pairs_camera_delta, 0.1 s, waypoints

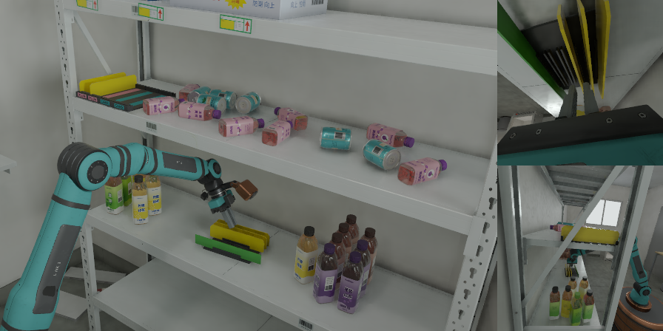R -63 224 1859, 41 90 15, 44 -34 83, 13. Base. Camera 1043, 5 -92 -40

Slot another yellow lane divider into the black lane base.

position x=-3 y=+27 z=+13 | base forward=+0 left=+0 turn_left=+0.0
